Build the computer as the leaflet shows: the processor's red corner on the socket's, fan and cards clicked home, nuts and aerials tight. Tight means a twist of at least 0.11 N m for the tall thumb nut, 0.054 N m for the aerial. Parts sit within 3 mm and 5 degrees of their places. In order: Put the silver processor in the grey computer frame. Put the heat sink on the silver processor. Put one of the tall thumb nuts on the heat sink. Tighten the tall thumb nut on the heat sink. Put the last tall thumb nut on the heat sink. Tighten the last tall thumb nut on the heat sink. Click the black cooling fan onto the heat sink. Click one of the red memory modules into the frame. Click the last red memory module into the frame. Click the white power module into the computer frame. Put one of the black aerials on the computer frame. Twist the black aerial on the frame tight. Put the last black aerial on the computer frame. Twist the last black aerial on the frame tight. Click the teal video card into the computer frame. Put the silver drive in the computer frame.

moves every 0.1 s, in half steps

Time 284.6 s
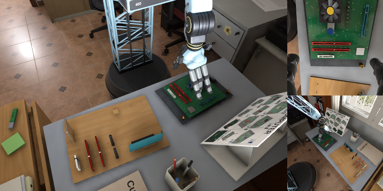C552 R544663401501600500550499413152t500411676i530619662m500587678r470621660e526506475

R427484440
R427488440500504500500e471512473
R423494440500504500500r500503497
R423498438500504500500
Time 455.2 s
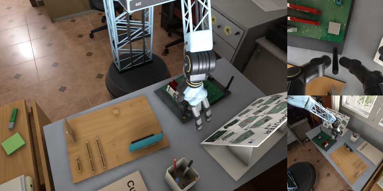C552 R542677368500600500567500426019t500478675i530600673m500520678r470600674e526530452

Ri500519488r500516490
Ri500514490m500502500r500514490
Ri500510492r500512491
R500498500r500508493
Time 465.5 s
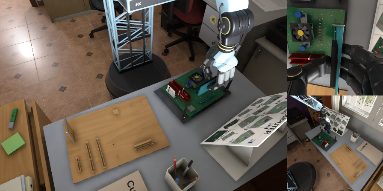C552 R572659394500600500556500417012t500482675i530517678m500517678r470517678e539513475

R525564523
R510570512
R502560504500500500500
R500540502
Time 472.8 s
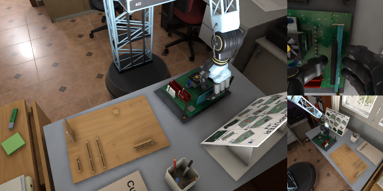C552 R574679397502600497557497418031t500472676i530526678m500526678r470526678e544522468

Ri500504500
Rt500498500m500501500
hold
R500498500
R500492500
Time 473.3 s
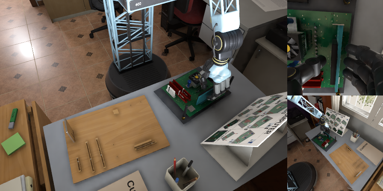C552 R574679397502600497557497418036t500469676i530529678m500528678r470529678e544522468

R500474500
R498456500
R498442500502498500500
R498442500504494502500
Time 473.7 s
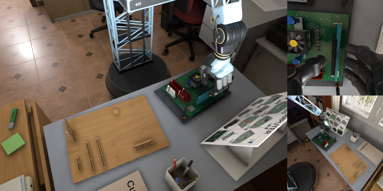C552 R574671397502600497557497418036t500469676i530529678m500528678r470529678e542517471

R494450500504492504500e494478518
R490462500504492504500
R492476500
hold
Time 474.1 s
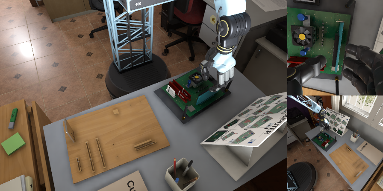C552 R572663397500600500561500421036t500469676i530529678m500528678r470529678e540513474

hold
hold
R488500496500496500500
R472498491500492500500
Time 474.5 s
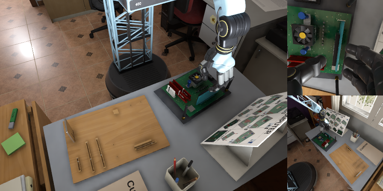C552 R571663396500600500562500422036t500469676i530529678m500528678r470529678e540513474

R446496481500488500500
R423494474500484500500
R409492470500482500500
R405490470500480500500
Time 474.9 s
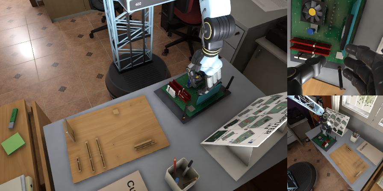C552 R558662392500600500570500428036t500469676i530529678m500528678r470529678e531512471

R405492470500480500500
R403494468500480500500
R403494466500480500500
R403492466500480500500
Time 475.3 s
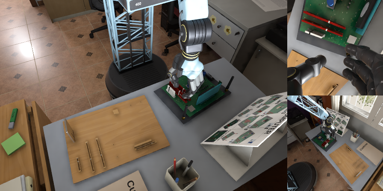C552 R536660385500600500580500441036t500469676i530529678m500528678r470529678e519510467

R405494468500478500500
R407498468500478500500e448504481
R405500468500478500500
R403500468500476500500
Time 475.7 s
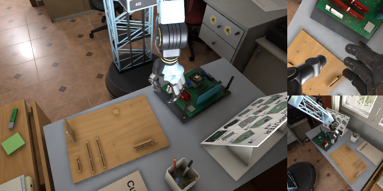C552 R517660379500600500589500454036t500469676i530529678m500528678r470529678e507511463

R401500468500476500500
R401500468500476500500
R403502468500478502500
R403500468500478502500
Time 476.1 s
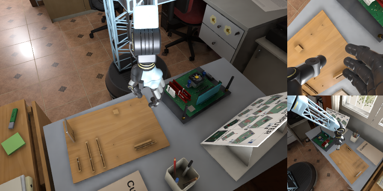C552 R499660373500600500595500468036t500469676i530529678m500528678r470529678e494513459

R403500468500478500500
R405500468500476500500
R405500468500476500500
R407498468500476500500
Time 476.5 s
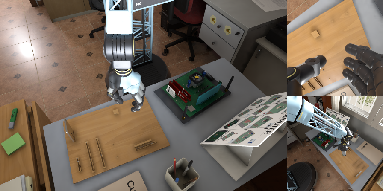C552 R477660366500600501599500487036t500469676i530529678m500528678r470529678e482517455

R407498470498478500500
R407500468498478500500
R407498466500478500500
R405496462500476500500e450532485
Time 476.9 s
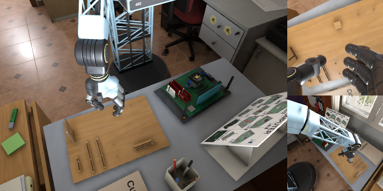C552 R460659360500600500600500501036t500469676i530529678m500528678r470529678e469522453

R403498464500476500500
R403498466498476500500
R403500468498478502500
R405500470498478500500
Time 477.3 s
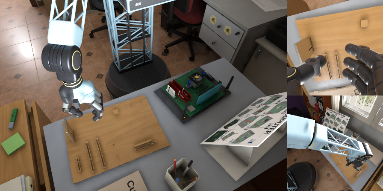C552 R438659352500600500598500520036t500469676i530529678m500528678r470529678e458529450

R407500470500476500500
R405504472500476500500
R419516476498480500500
R435532480498484502500
